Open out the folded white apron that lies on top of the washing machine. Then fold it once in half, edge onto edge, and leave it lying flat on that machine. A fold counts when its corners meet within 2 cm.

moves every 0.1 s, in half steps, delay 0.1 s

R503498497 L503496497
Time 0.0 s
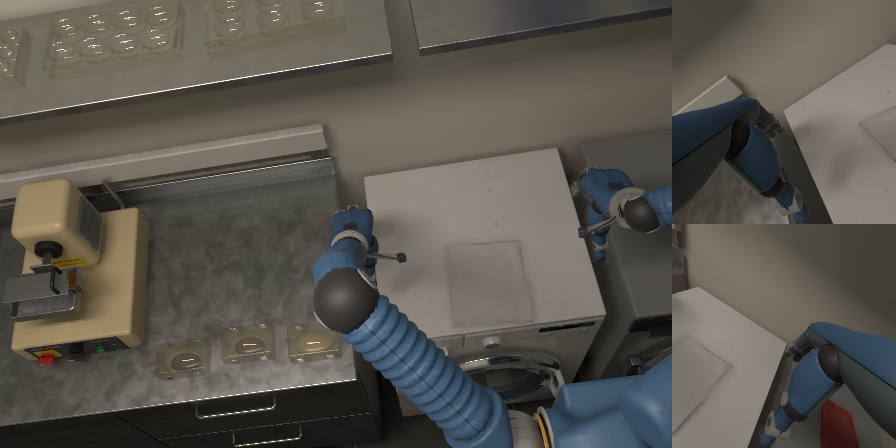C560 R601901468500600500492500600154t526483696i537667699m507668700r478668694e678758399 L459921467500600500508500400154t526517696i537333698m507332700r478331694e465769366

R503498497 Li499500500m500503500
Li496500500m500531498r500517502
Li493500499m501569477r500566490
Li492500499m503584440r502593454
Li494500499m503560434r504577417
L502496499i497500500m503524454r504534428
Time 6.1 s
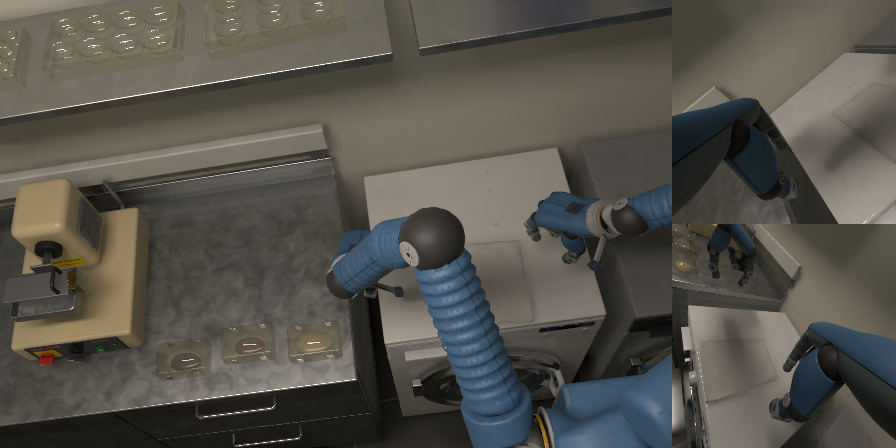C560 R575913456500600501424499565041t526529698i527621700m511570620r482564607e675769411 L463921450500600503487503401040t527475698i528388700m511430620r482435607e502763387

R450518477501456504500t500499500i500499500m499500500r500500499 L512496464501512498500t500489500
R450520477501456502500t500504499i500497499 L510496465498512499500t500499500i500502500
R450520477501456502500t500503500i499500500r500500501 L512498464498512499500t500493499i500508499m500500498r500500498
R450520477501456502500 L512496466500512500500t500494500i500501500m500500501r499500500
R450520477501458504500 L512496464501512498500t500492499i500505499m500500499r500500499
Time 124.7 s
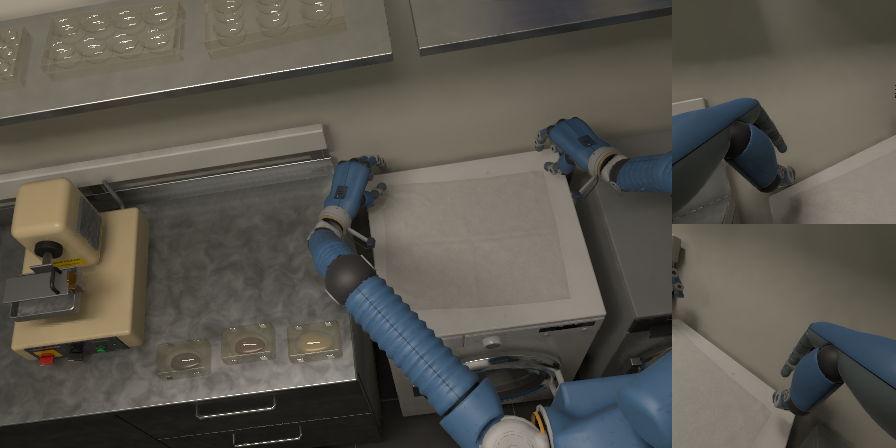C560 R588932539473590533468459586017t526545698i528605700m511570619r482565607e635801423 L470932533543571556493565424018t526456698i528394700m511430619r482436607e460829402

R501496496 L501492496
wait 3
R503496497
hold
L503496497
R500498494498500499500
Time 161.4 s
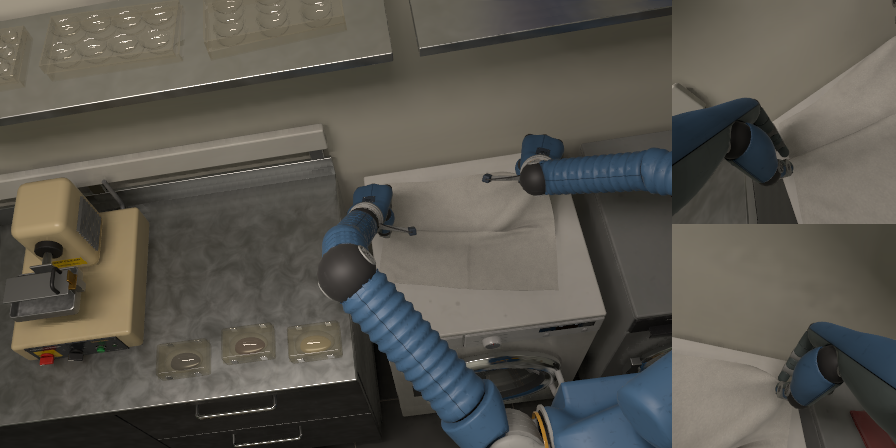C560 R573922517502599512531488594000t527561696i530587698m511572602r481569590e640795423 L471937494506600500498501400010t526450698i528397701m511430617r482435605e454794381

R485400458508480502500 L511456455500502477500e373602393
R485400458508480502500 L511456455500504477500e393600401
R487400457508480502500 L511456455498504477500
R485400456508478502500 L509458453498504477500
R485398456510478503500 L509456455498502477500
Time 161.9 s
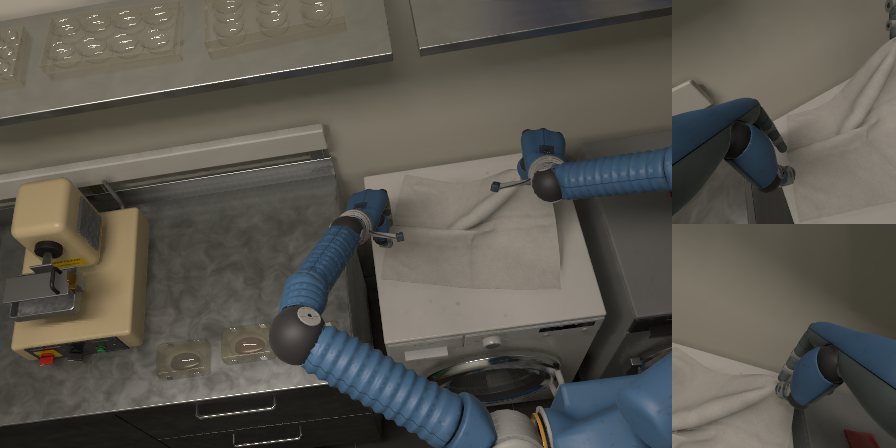C560 R569903509498598519518482597000t527561696i530587698m511572601r481569590e645781415 L473929486520598500496501400020t526457698i528393700m511429619r482435606e437805362

R487398457510480503500 L509458455498502477500
R487398457509480505500 L511460455498502477500
R489398457507480504500 L513464456496502478500
R491398458507482506500 L517466457498502479500
R494398457509484507500 L520470460497502480500
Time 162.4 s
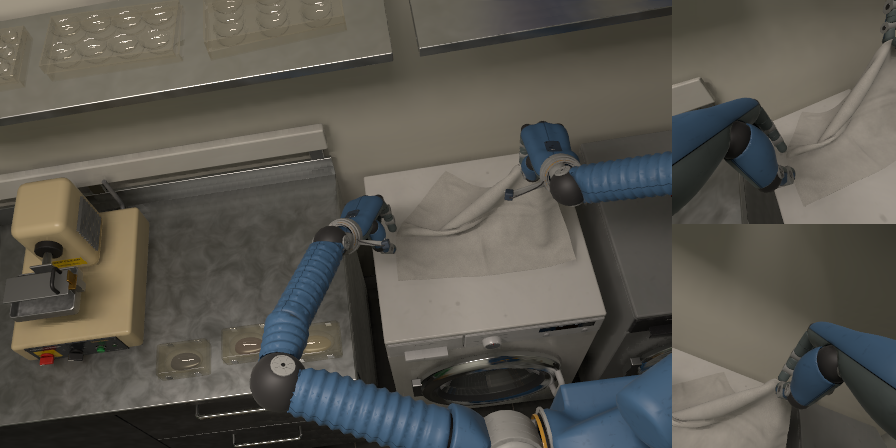C560 R565879499491596527501473596000t527561696i530587698m511572601r481569590e657764403 L476920476536593499494501400020t526457698i528393700m511429619r482435606e425819343

R498398458508484509500 L522474460497502480500
R498398458508484509500 L524476459497502480500
R497398460508484509500 L524476461497502480500
R497398460509486507500 L524476461497502482500
R498396458508486509500 L524476461497502482500
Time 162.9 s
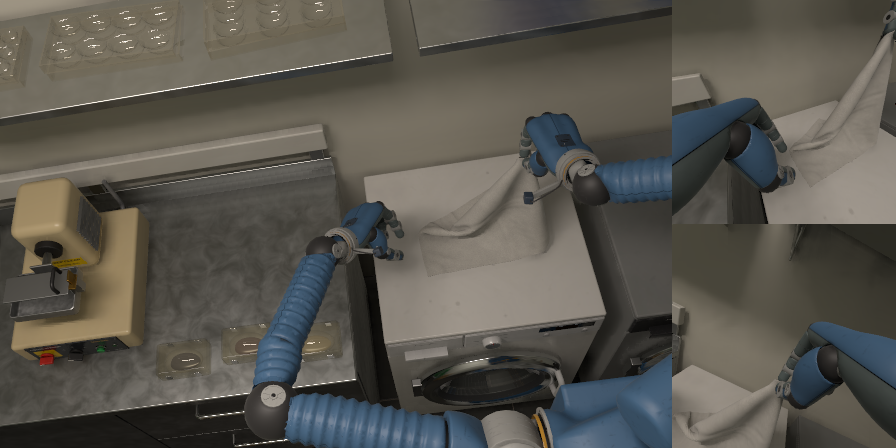C560 R563858491482593533491465593000t527561696i530587698m511572601r481569590e668754393 L481915468549587498493501400020t526457698i528393700m511429619r482435606e422828334

R498396458508486509500 L524476461497502482500
R499398458510484509500 L524476461497502482500
R499398460510484509500 L524476459497504482500
R499398460510484509500 L526476462497504480500
R499398460508484509500 L524478461497502480500
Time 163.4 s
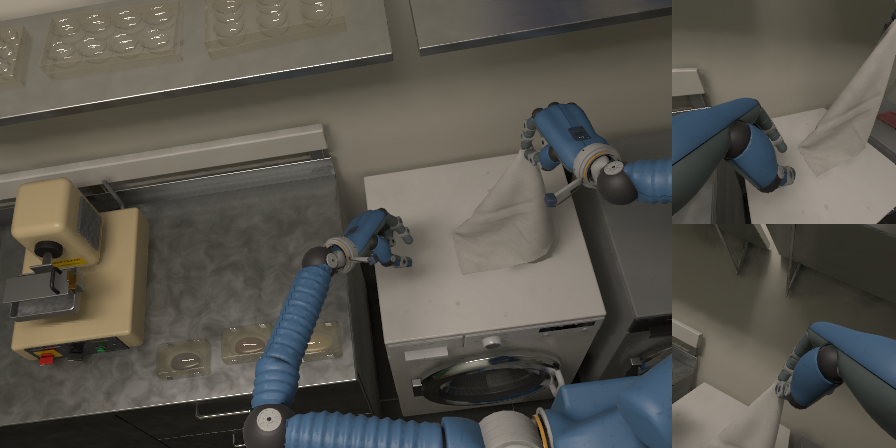C560 R561838483474589537484458590000t527561696i530587698m511572601r481569590e678749385 L486911461558581496492501400020t526457698i528393700m511429619r482435606e420834328

R497400460508484509500 L523478463499502483500
R496404462508484509500 L524478461499502483500
R499416466506486508500e538498490 L522480467498502485500
R501432473504490507500e538508507 L516484473498502487500
R502458484503494505500e526512520 L511488482
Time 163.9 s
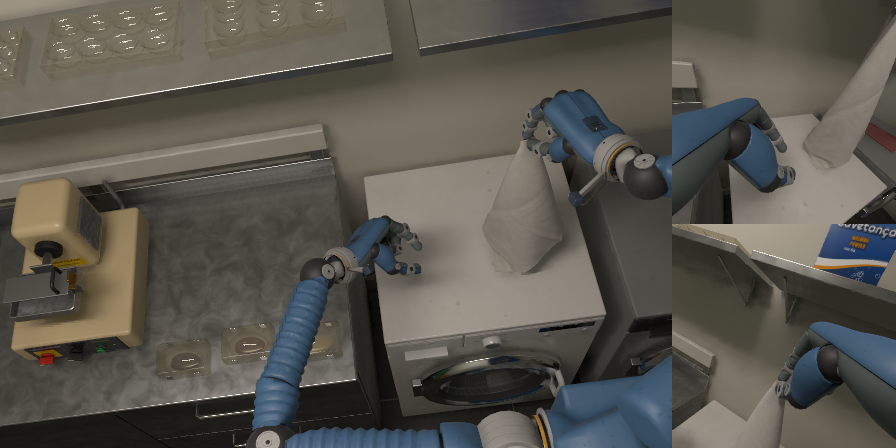C560 R560816475464585539476451584000t527561696i530587698m511572601r481569590e692745377 L491906453569573495491501400020t526457698i528393700m511429619r482435606e419843319

Re509512519
hold
hold
hold
R504494495
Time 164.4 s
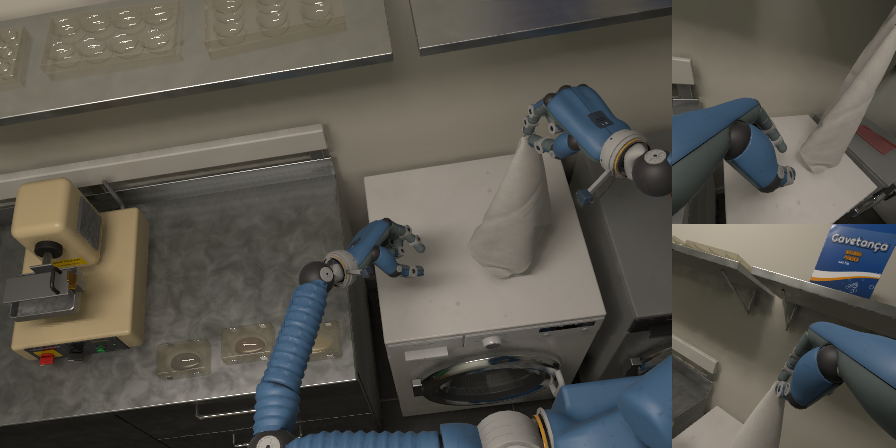C560 R559813474462584539476450583000t527561696i530587698m511572601r481569590e694746378 L492905452570571494490500400020t526457698i528393700m511429619r482435606e419844319

hold
hold
hold
hold
hold
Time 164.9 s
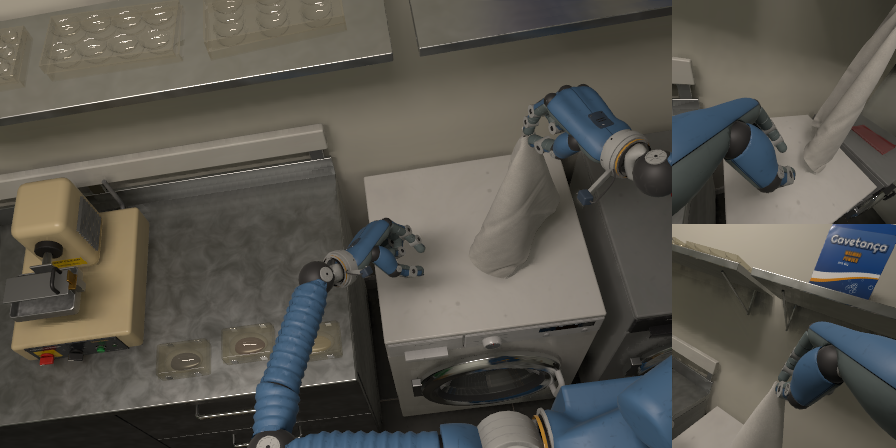C560 R559812474462584539476450583000t527561696i530587698m511572601r481569590e694746378 L492905452570571494490500400020t526457698i528393700m511429619r482435606e419844319

hold
hold
hold
hold
hold
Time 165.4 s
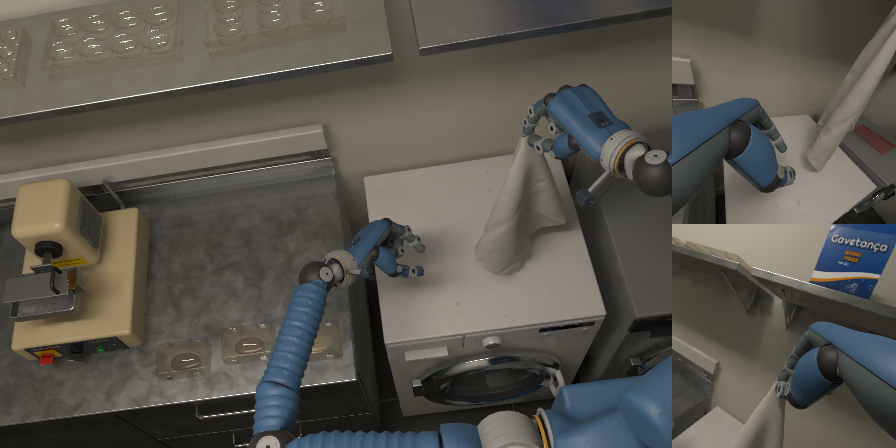C560 R559812474462584539476450583000t527561696i530587698m511572601r481569590e694746378 L492905452570571493490500400020t526457698i528393700m511429619r482435606e419844319

hold
hold
hold
hold
hold
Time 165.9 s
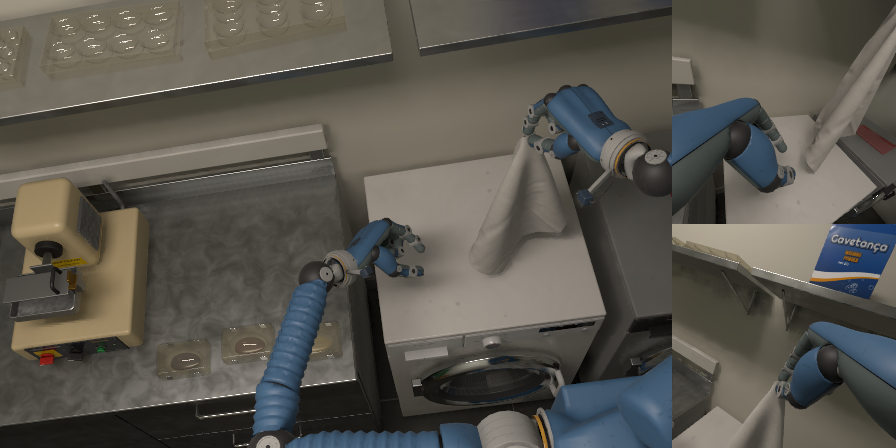C560 R559812474462584539476450583000t527561696i530587698m511572601r481569590e694746378 L492905452570571494490500400020t526457698i528393700m511429619r482435606e419844319

hold
hold
hold
hold
hold
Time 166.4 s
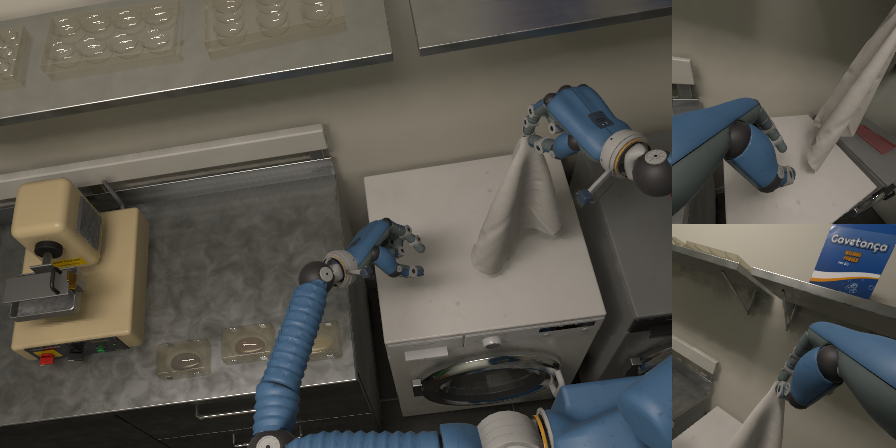C560 R559812474462584539476450583000t527561696i530587698m511572601r481569590e694746378 L492905452570571494490500400020t526457698i528393700m511429619r482435606e419844319

hold
hold
hold
hold
hold
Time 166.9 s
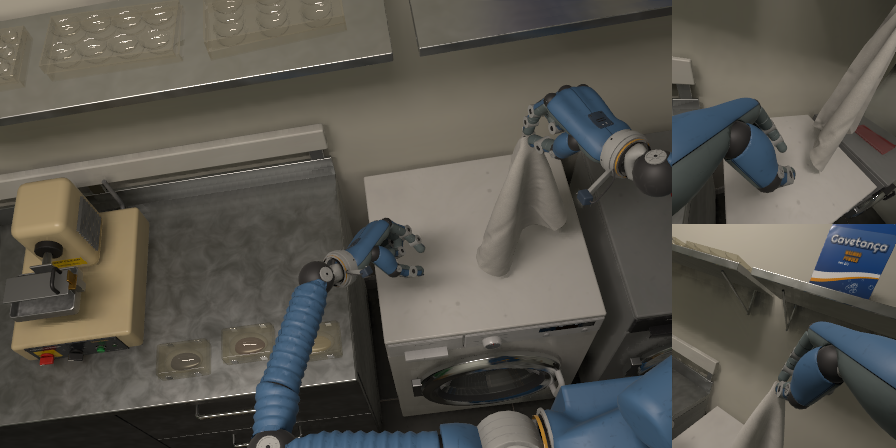C560 R559812474462584539476450583000t527561696i530587698m511572601r481569590e694746378 L492905452570571494490500400020t526457698i528393700m511429619r482435606e419844319

hold
hold
hold
hold
hold
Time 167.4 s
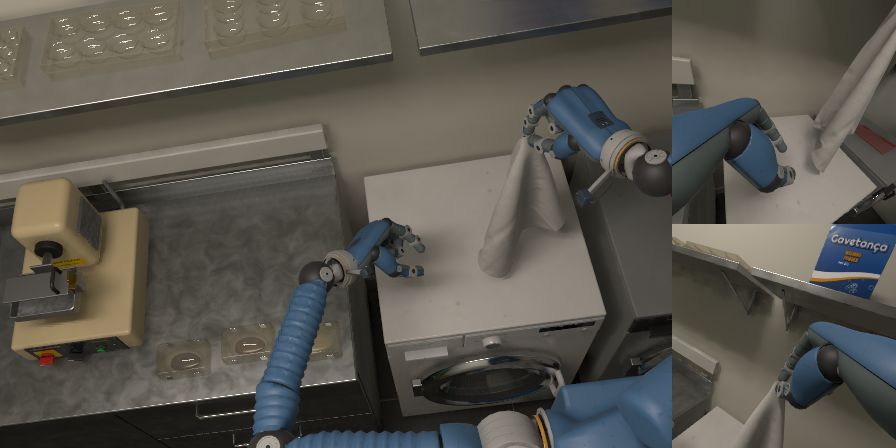C560 R559812474462584539476450583000t527561696i530587698m511572601r481569590e694746378 L492905452570571494490500400020t526457698i528393700m511429619r482435606e419844319

hold
hold
hold
hold
hold
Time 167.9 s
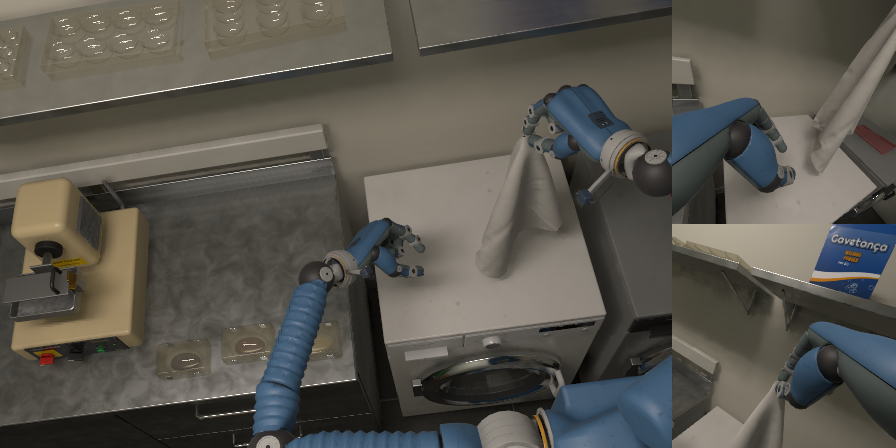C560 R559812474462584539476450583000t527561696i530587698m511572601r481569590e694746378 L492905452570571494490500400020t526457698i528393700m511429619r482435606e419844319

hold
hold
hold
hold
hold
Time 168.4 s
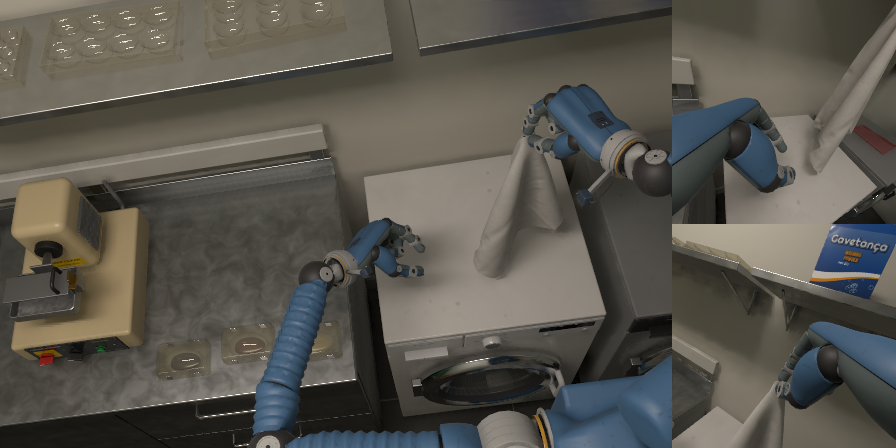C560 R559812474462584539476450583000t527561696i530587698m511572601r481569590e694746378 L492905452570571494490500400020t526457698i528393700m511429619r482435606e419844319

hold
hold
hold
hold
hold
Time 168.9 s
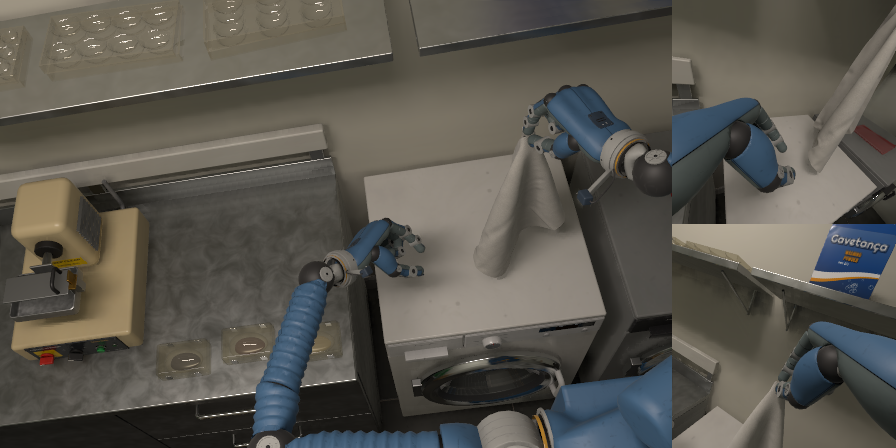C560 R559812474462584539476450583000t527561696i530587698m511572601r481569590e694746378 L492905452570571494490500400020t526457698i528393700m511429619r482435606e419844319

hold
hold
hold
hold
hold
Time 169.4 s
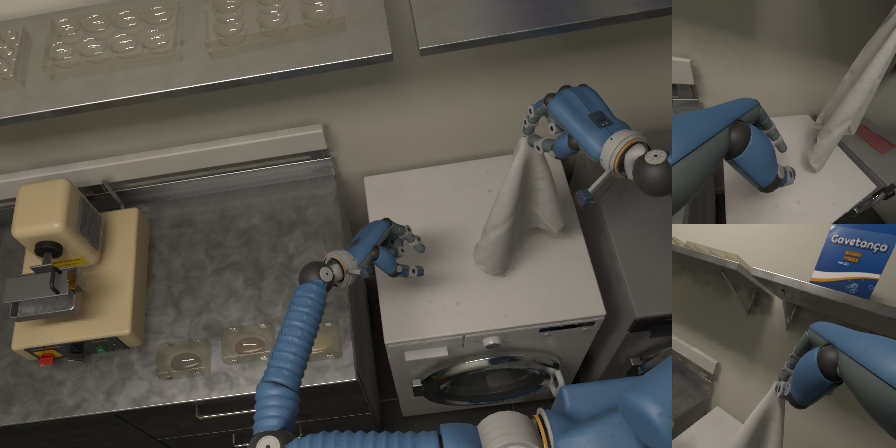C560 R559812474462584539476450583000t527561696i530587698m511572601r481569590e694746378 L492905452570571494490500400020t526457698i528393700m511429619r482435606e419844319

hold
hold
hold
hold
hold
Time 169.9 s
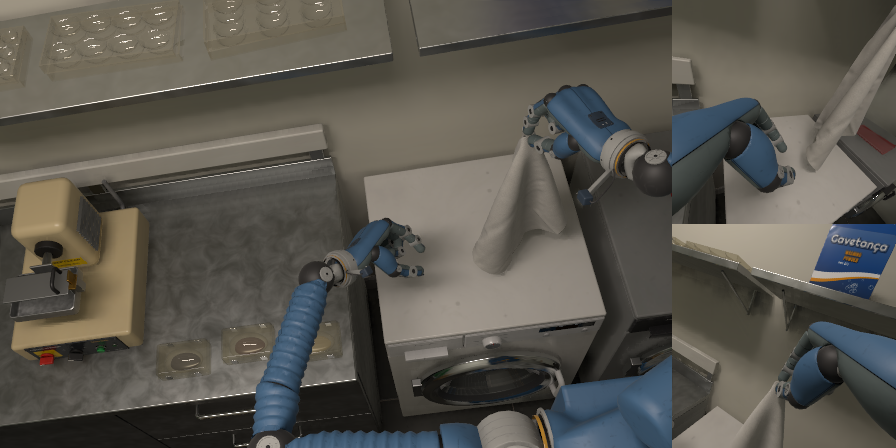C560 R559812474462584539476450583000t527561696i530587698m511572601r481569590e694746378 L492905452570571494490500400020t526457698i528393700m511429619r482435606e419844319

hold
hold
hold
hold
hold
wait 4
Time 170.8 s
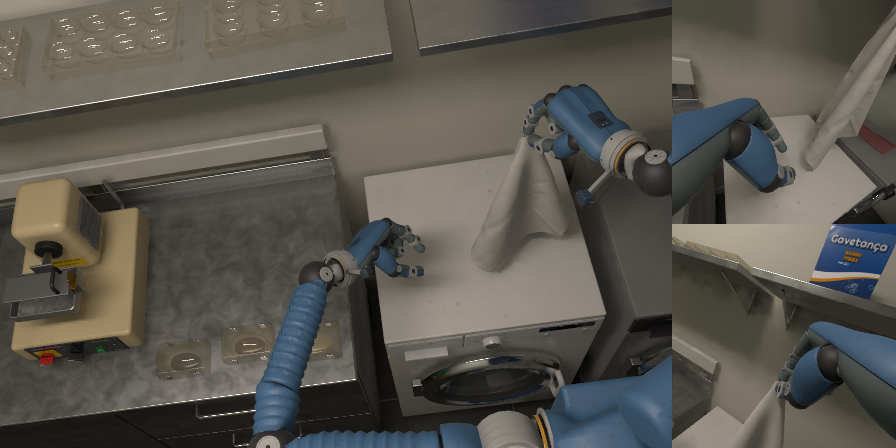C560 R559812474462584539476450583000t527561696i530587698m511572601r481569590e694746378 L492905452570571494490500400020t526457698i528393700m511429619r482435606e419844319

hold
hold
hold
hold
hold
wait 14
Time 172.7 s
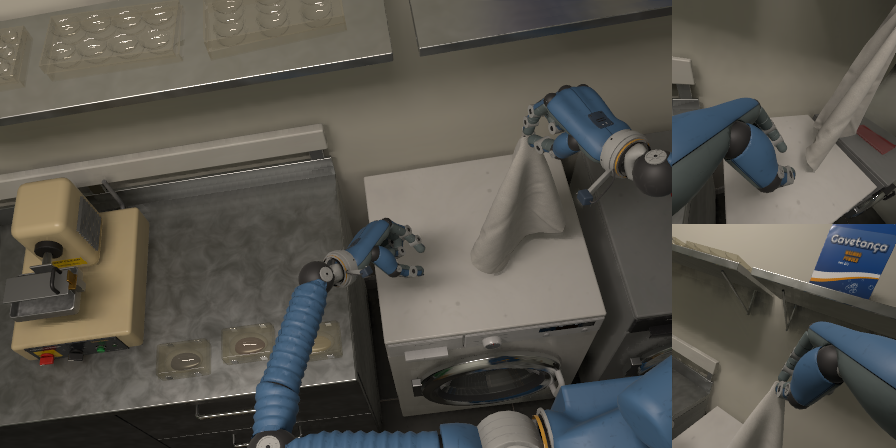C560 R559812474462584539476450583000t527561696i530587698m511572601r481569590e694746378 L492905452570571494490500400020t526457698i528393700m511429619r482435606e419844319

hold
hold
hold
hold
hold
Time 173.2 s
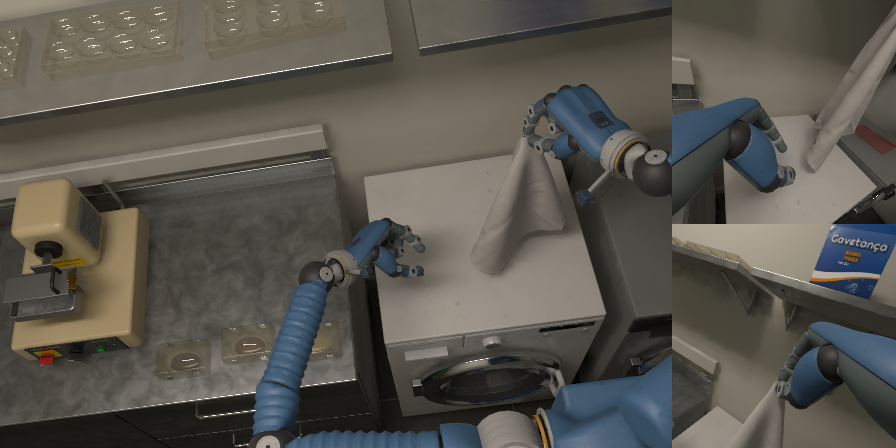C560 R559812474462584539476450583000t527561696i530587698m511572601r481569590e694746378 L492905452570571494490500400020t526457698i528393700m511429619r482435606e419844319

hold
hold
hold
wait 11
Re484496499
Re472486482
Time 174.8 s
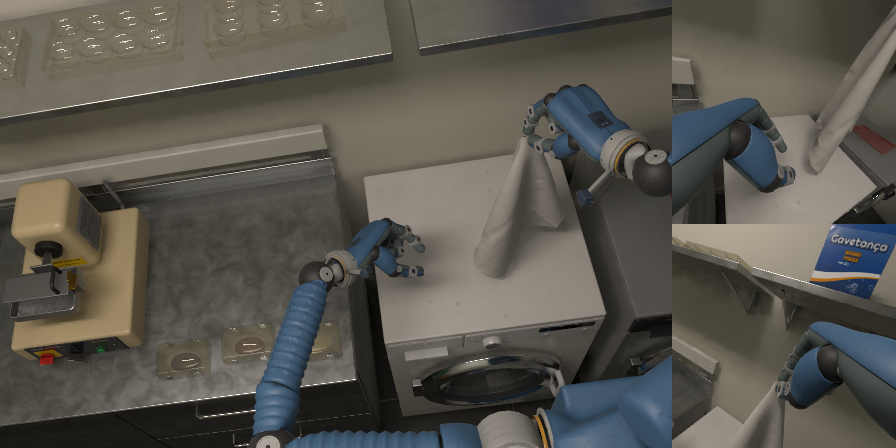C560 R559812474462584539476450583000t527561696i530587698m511572601r481569590e694746378 L492905452570571494490500400020t526457698i528393700m511429619r482435606e419844319

Re460476466
Re451472455
Re445472451
Re443474450
R505496497500498500500e451480459 L506496500501500498500
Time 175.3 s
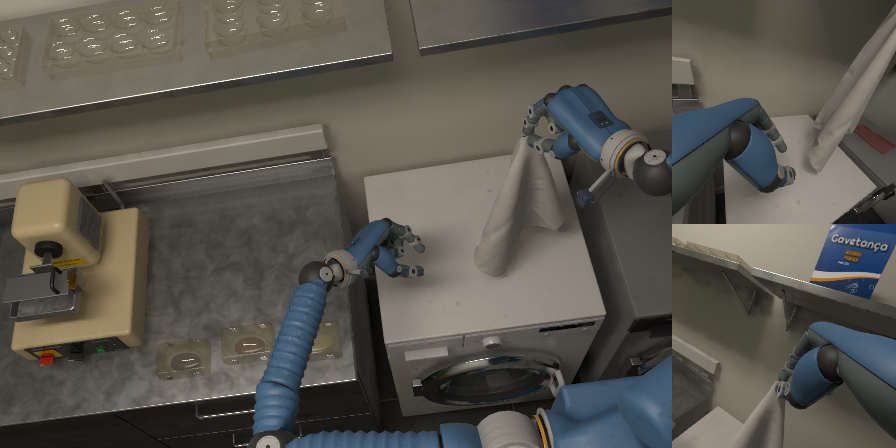C560 R559812474461584539475450583000t527561696i530587698m511572602r481569590e688742370 L492905452570571493490500400020t526457698i528393700m511429619r482435606e419844319

R506496500500490500500e471490479 L513500506499500496500
R506496500500482500500e499500504 L521506514499498489500
R508496502500472500500 L531512523498498485500
R510496503500464500500 L537518529498498479500
R508494502501458502500 L543520533498498477500
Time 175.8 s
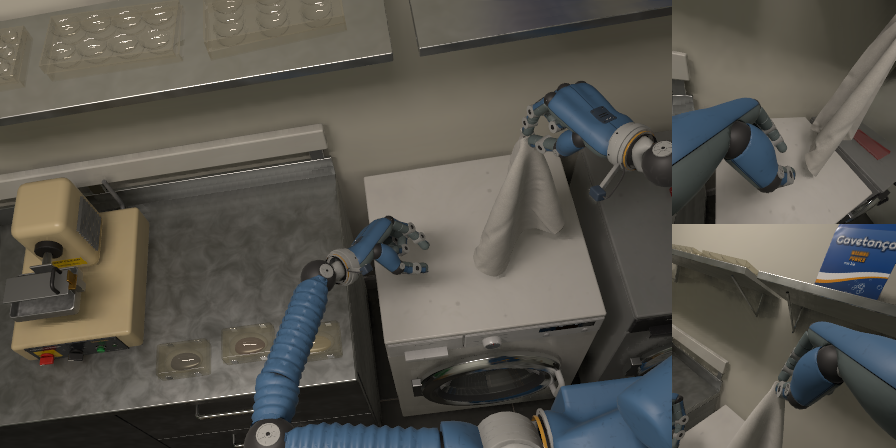C560 R559812474458584534465450580000t527561696i530587698m511572601r481569590e686739365 L496906455575566493490500400020t526457698i528393700m511429619r482435606e419839323

R508496502499458502500 L541522537498496477500
R506494502499456502500 L542522535498496477500
R504492501499456502500 L541522537499494475500
R504492501501456502500 L542522535499494475500
R506494502499458502500 L543522537499494475500
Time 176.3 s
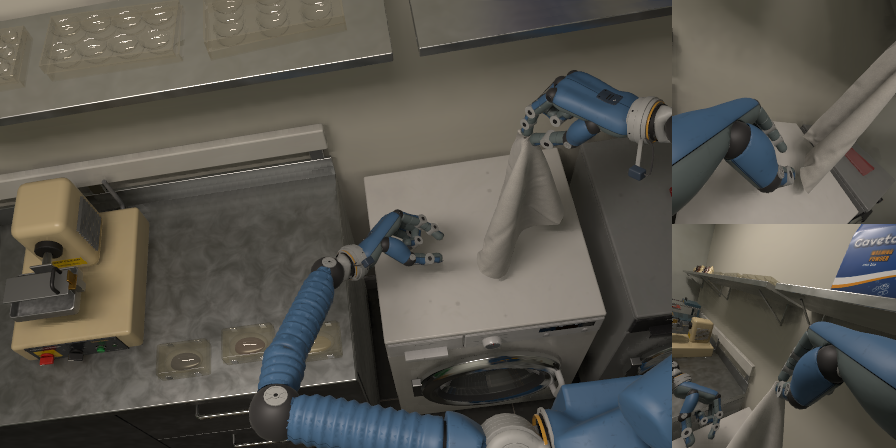C560 R559812474449584518441450564000t527561696i530587698m511572601r481569590e691742370 L505911463586551492491500400020t526457698i528393700m511429619r482435606e421836338

R507496504499458502500 L545522538499494475500
R507496504499458502500 L546522536499494475500
R503496503500458500500 L544522534499494475500
R503496503500462500500 L541520532498496477500
R502496501499468502500 L534514526497496480500
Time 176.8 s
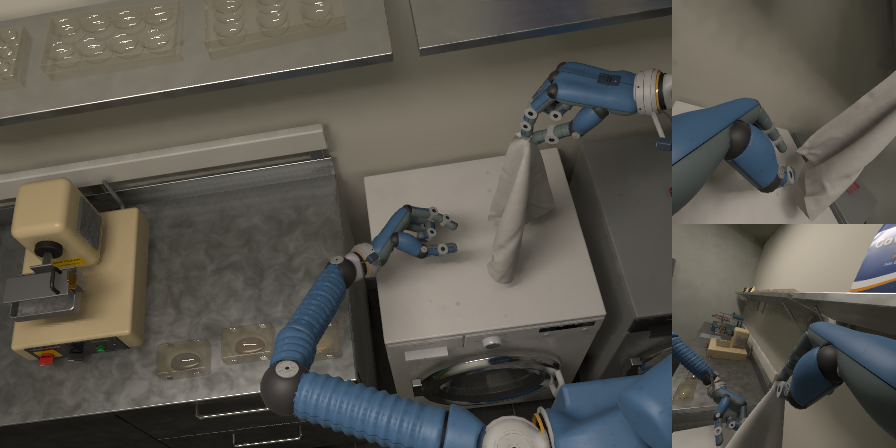C560 R560811475446584500423450539000t527561696i530587698m511572601r481569590e689748383 L515916473594532493492501400020t526457698i528393700m511429619r482435606e426845355

R502496499499478502500e474530553 L526508518498496485500
R502496499499488502500 L514502508
hold
hold
hold
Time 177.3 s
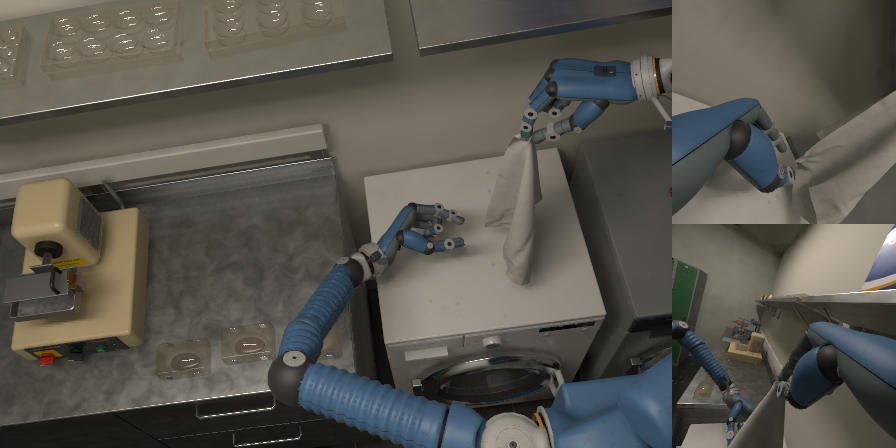C560 R560811474446584494419450531000t527561696i530587698m511572601r481569590e687751388 L518917475596526494494500400020t526457698i528393700m511429619r482435606e427848358

hold
R504498499
hold
R505496497
R505496497 L501496498
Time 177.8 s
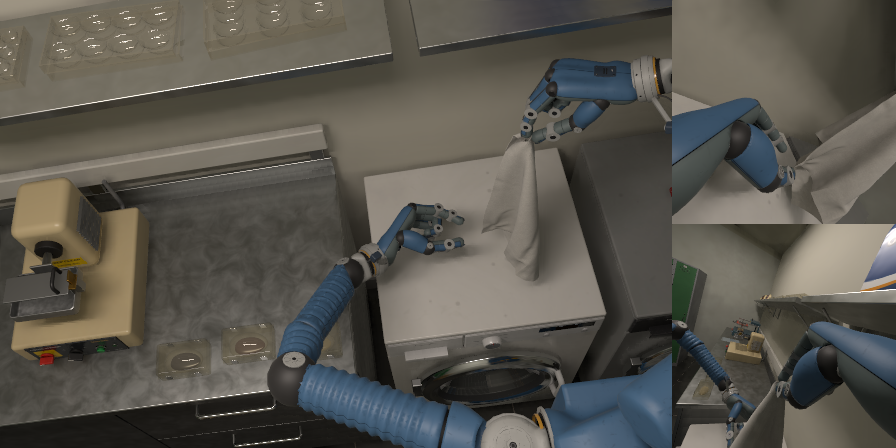C560 R560811475446584494419450532000t527561696i530587698m511572601r481569590e687751388 L519917476596526494494500400020t526457698i528393700m511429619r482435606e427848358

hold
hold
hold
hold
hold
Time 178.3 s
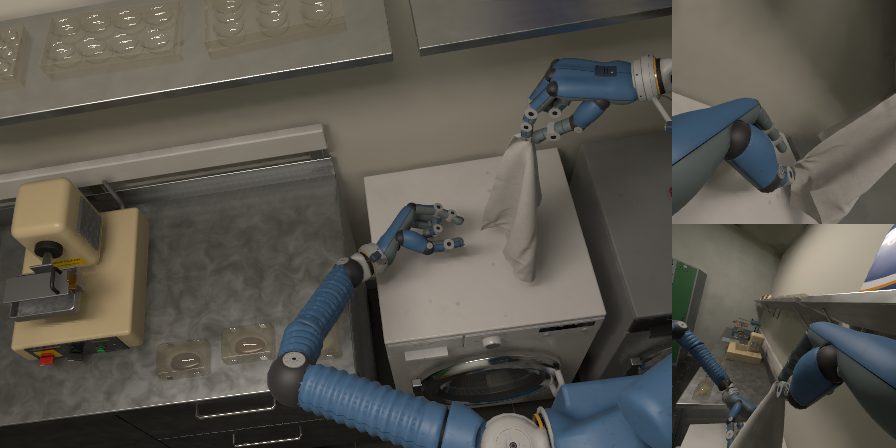C560 R560811475446584494419450532000t527561696i530587698m511572601r481569590e687751388 L518917476596526494494500400020t526457698i528393700m511429619r482435606e427848358

hold
hold
hold
hold
hold
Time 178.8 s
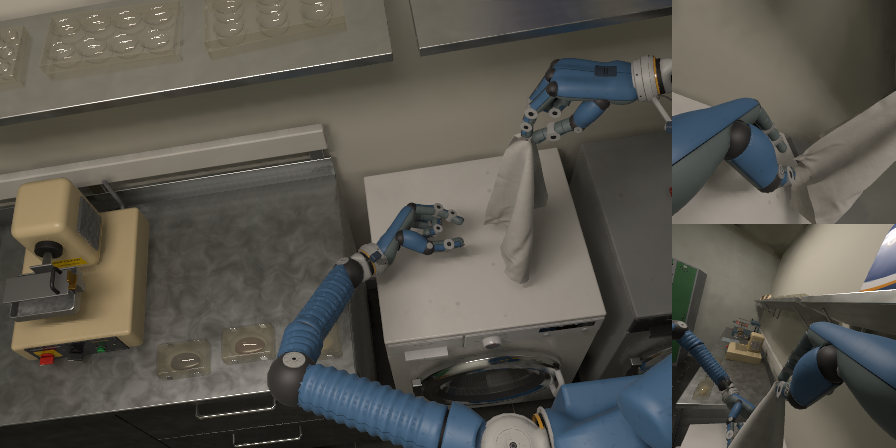C560 R560811475446584494419450532000t527561696i530587698m511572601r481569590e687751388 L518917476596526494494500400020t526457698i528393700m511429619r482435606e427848358

hold
hold
hold
hold
hold
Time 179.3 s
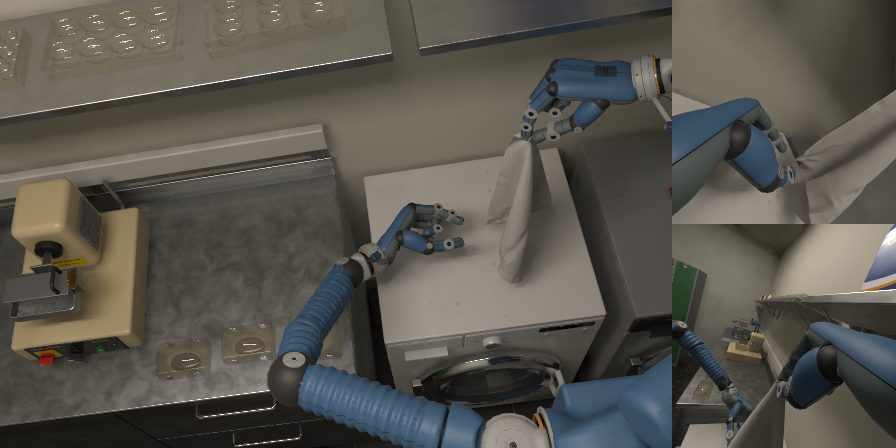C560 R560811475446584494419450532000t527561696i530587698m511572601r481569590e687751388 L518917476596526494494500400020t526457698i528393700m511429619r482435606e427848358

hold
hold
hold
hold
hold
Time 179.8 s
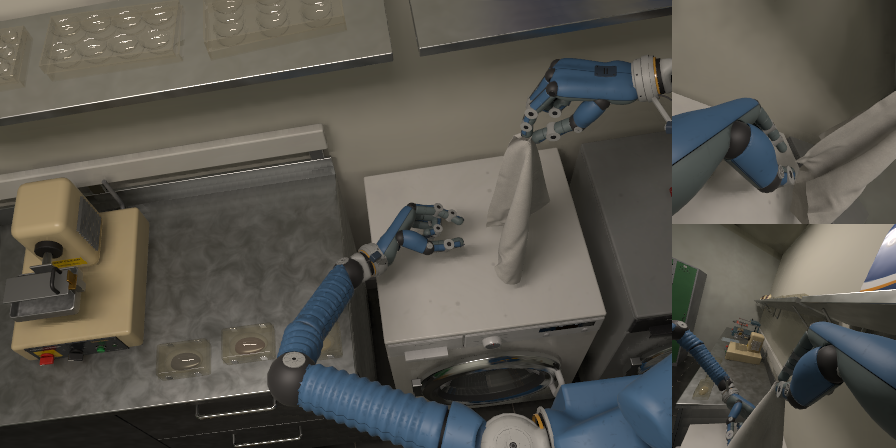C560 R560811475446584494419450532000t527561696i530587698m511572601r481569590e687751388 L518917476596526494494500400020t526457698i528393700m511429619r482435606e427848358

hold
hold
hold
hold
hold
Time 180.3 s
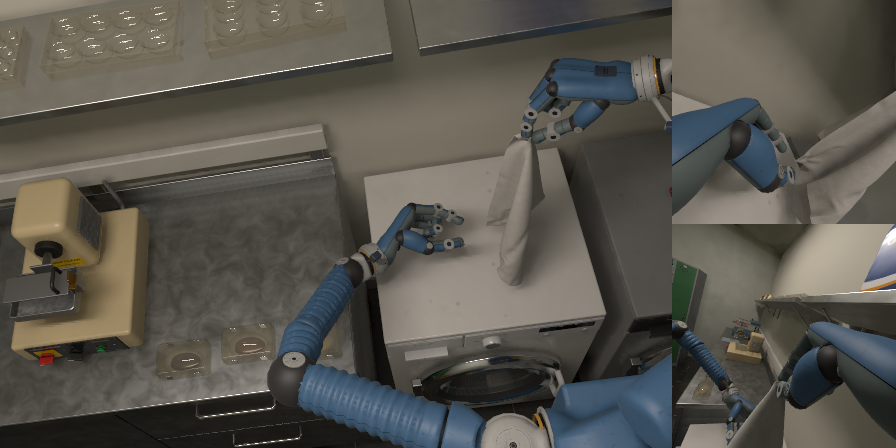C560 R560811475446584494419450532000t527561696i530587698m511572601r481569590e687751388 L518917476596526494494500400020t526457698i528393700m511429619r482435606e427848358

hold
hold
hold
hold
hold
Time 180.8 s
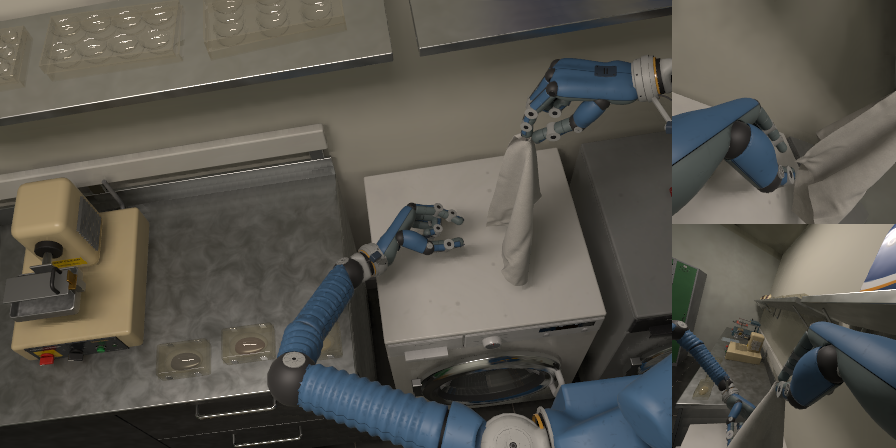C560 R560811475446584494419450532000t527561696i530587698m511572601r481569590e687751388 L518917476596526494494500400020t526457698i528393700m511429619r482435606e427848358

hold
hold
hold
hold
hold
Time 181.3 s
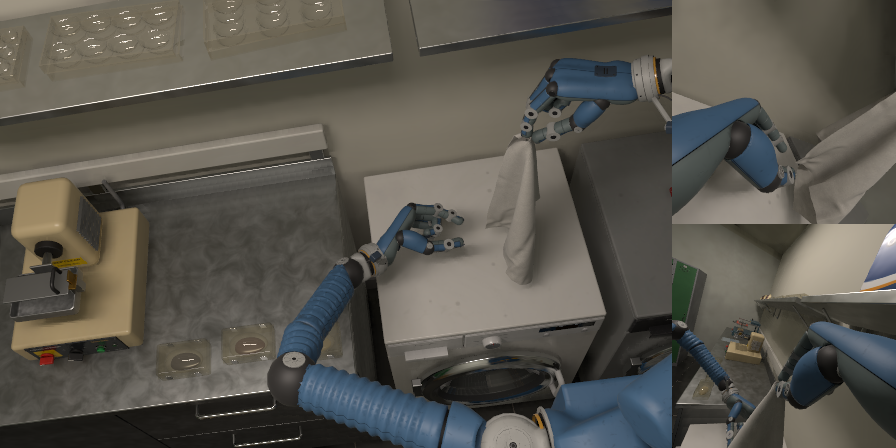C560 R560811475446584494419450532000t527561696i530587698m511572601r481569590e687751388 L518917476596526494494500400020t526457698i528393700m511429619r482435606e427848358

hold
hold
hold
hold
hold
